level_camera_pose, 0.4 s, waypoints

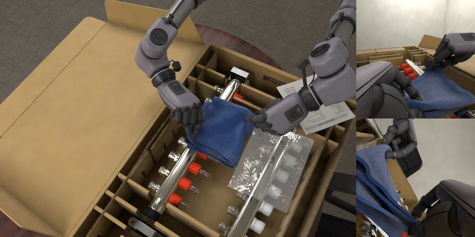R -31 752 367, 3 78 -63, 73 -45 -51, 0, tips 14 47 124, 22 63 126, 5 45 62, -12 43 56, -28 40 51. L 138 754 400, -57 77 29, 62 18 76, 0, tips 11 -44 123, 22 -60 125, 5 -45 63, -12 -43 56, -28 -40 51. Base. Camera 883, -7 88 47, 100 8 0
R492688342503578437573455449000t500500500i500500500m500500500r500500500l500500500 L534689350443577529562518576000t500500500i500500500m500500500r500500500l500500500 B500500500

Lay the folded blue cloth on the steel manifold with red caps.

R493685341500576435576457451000t502510496i499487496r500499501 Lt505492497i499510496
